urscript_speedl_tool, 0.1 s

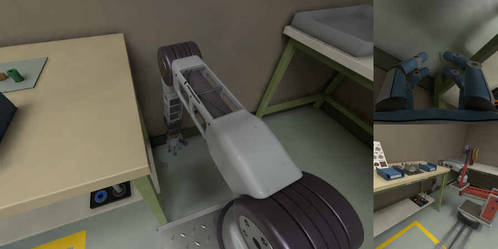R -69 850 537, 0 100 0, -56 0 -83, 30, tips 18 -23 147, 18 23 146, -18 23 147, -18 -23 146. Base. Head -19 49. Camera 1117, 0 76 65, 100 0 0

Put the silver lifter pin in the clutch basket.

speedl(in_tool([0.002, -0.002, 0.079, 0.00, 0.00, 0.00]), a=5)
rq_move(195)
set_thumb([0.000, 0.000, 0.000])
set_index([0.000, 0.000, 0.000])
set_middle([0.000, 0.000, 0.000])
set_ring([0.000, 0.000, 0.000])
set_base([0.000, 0.000, 0.00])
set_head([0.00, 0.00])
